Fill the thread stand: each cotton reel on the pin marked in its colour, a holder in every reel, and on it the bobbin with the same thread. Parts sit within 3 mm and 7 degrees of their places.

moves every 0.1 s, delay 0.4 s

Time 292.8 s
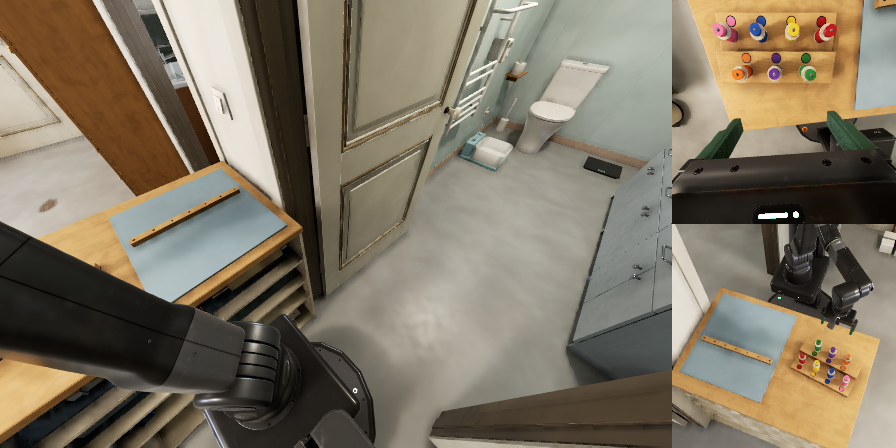C548 R332587287500600500575500567110e422512272 E455548

done
